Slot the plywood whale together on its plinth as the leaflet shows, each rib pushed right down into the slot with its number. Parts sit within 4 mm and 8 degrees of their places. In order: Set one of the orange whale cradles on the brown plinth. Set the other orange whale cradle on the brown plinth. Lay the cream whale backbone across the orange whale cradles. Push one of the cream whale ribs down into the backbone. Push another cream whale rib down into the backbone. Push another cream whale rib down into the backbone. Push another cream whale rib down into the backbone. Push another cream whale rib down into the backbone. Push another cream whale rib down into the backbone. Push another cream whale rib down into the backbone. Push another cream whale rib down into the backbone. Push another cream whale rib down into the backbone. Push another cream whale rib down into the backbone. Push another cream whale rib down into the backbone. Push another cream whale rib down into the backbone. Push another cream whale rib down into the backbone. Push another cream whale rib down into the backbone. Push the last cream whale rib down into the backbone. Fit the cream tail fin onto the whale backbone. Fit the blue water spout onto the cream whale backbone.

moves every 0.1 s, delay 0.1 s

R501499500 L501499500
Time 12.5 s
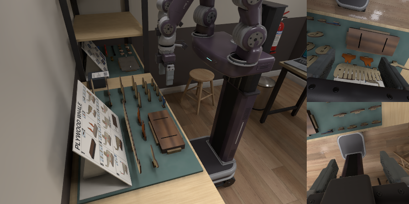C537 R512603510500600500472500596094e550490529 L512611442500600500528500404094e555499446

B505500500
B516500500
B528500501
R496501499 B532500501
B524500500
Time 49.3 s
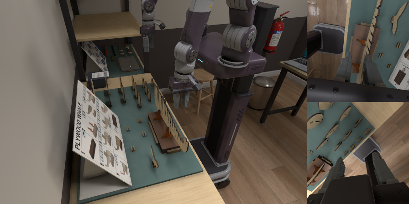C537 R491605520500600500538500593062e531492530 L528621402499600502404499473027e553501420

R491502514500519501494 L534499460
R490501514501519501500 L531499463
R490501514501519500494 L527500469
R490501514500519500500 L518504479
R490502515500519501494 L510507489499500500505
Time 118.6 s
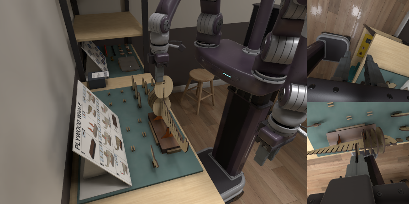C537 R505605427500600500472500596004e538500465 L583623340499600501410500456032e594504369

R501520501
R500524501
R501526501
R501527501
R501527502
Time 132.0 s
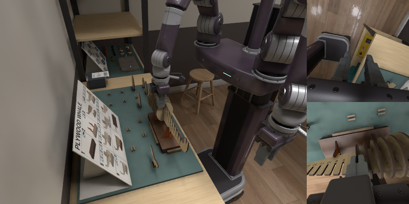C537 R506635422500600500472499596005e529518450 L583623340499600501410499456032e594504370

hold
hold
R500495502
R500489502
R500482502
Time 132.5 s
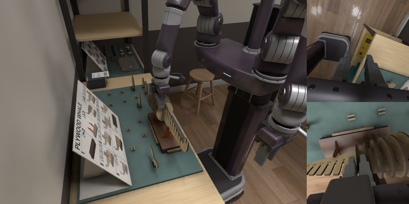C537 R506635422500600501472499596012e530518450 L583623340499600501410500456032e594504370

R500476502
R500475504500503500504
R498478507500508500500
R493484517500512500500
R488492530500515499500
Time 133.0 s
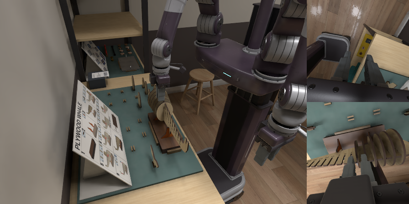C537 R506624423499600500477500597016e533510455 L583623340499600501410500456032e594504370

R484498540500517499500
R481500544500518500500
R481501546500519501505
R482503547501519501500
R481505547501519500500
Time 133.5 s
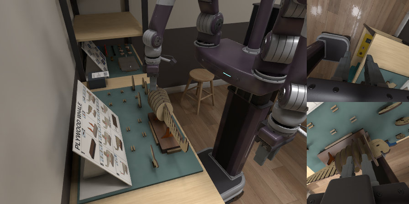C537 R497622443500600499508501600021e528507466 L582623340499600501410500456032e594504370

R481507546501519500500
R481508545501519500500
R482510545501519501500
R483511545500518501503
R484510547500519501500
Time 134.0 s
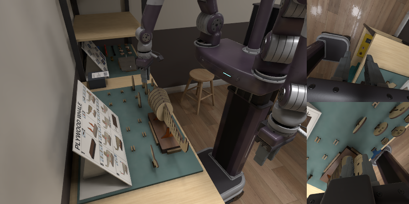C537 R487626467500600500542500591021e519509479 L582623340499600501410500456032e594504370

R483509547501519501500
R482510547501519501500
R481510545501518500503
R480510544501519500500
R480510543501519501500
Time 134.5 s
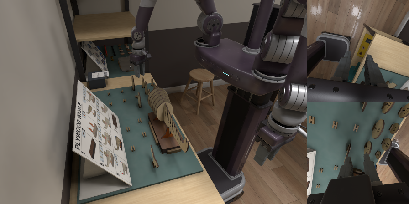C537 R478632491500600499570500571027e511514494 L583623340499600501410499456032e594504370

R481511544501519501500
R481511545501519501504
R481510545501519501500
R483509540501517501500
R486509534501515500500
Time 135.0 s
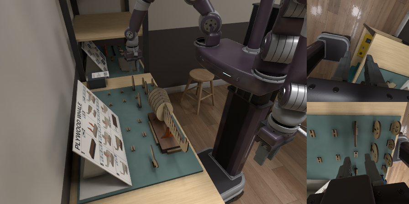C537 R467638514500600499590500543031e505522508 L582623340499600501410499456032e594504370

R490511524501511500500
R495515513
R498513505501501501504
R500506501
R501500500500500501497
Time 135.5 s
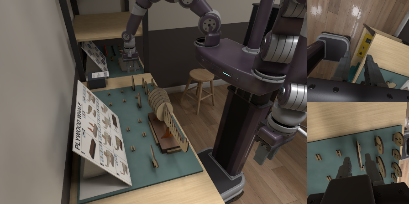C537 R462644525500600500596500528035e502530514 L582623340499600500410500456032e594504370

hold
R501499500
hold
hold
hold
hold
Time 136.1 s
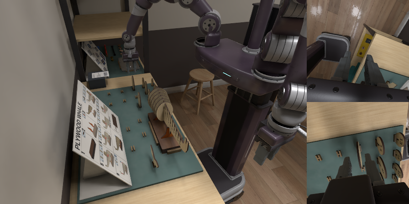C537 R462645525499600500596500528032e502530514 L582623340499600500410500456032e594504370

R502499499
hold
hold
hold
R501509500500500500494
R501519500500500500490
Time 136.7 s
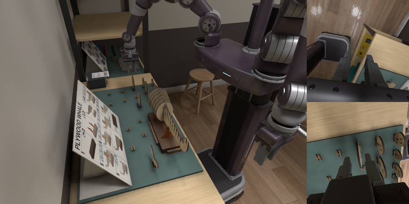C537 R463645524499600500596501528029e502530514 L582623340499600500410500456032e594504370

R500523500
R500518501
R501510501500500500500
hold
hold
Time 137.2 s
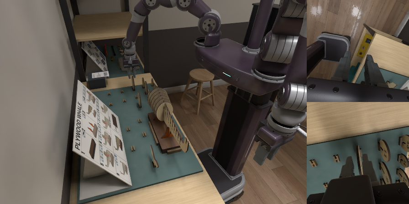C537 R462654524500600500596500528022e499538515 L582623340499600500410500456032e594504370

R501499500500500500478
hold
hold
hold
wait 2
R501494500
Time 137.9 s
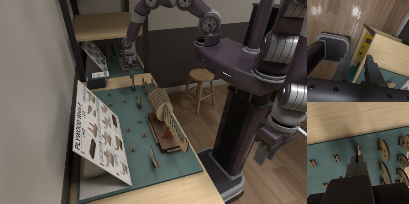C537 R462654524500600500596500528004e499538515 L582623340499600500410500456032e594504370

R501489500
R502481500
R502476499
R501475500
R500479500
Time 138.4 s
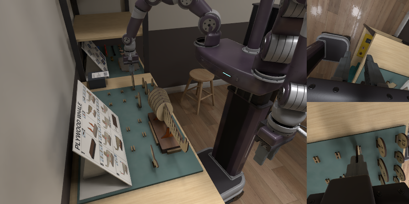C537 R463647524500600500596500528004e501532514 L582623340499600500410500456032e594504370

R500487500
hold
hold
hold
R505494493500497501500
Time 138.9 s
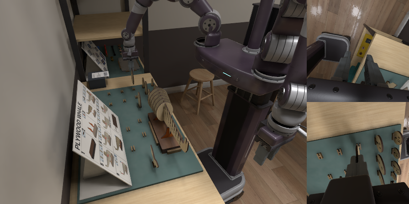C537 R462641524500600500596500528004e502528514 L582623340499600500410500456032e594504370

R509488484500492501500
R514480471500487500500
R519476462500484499500
R520473457500482499500
R520473456499480499500
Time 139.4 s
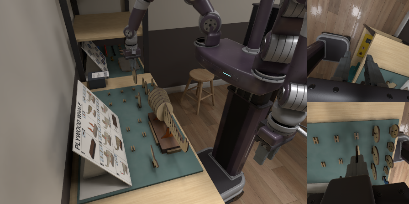C537 R467634513499600501590500544004e507520507 L582623340499600500410500456032e594504370

R520472455499479499500
R519471455499480499500
R519471456499480499500
R519471455499480499500
R519471455499480499500
